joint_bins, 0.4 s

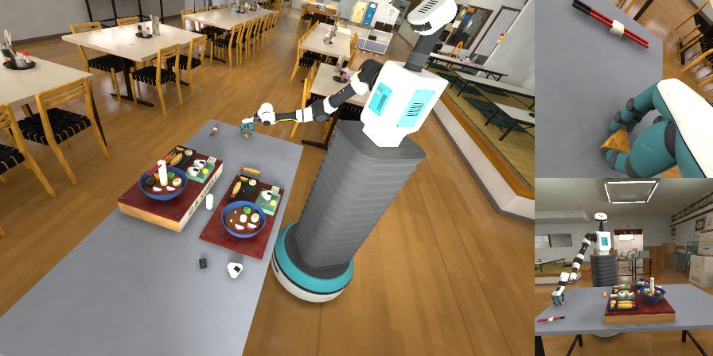R joints 12 31 58 10 -41 35, 447 -561 775, 0 0 -100, 77 -64 0, 23, tips 15 23 124, 24 56 126, 6 66 125, -10 40 66, -21 39 59. Torso joints 439. Base. Camera 800 791 1602, -30 -71 -64, -95 25 17

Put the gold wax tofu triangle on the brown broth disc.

124 131 138 131 122 128 14 129 142 124 127 124 126 128 122 126 128 128 125 129 128 126 128 128 128 128
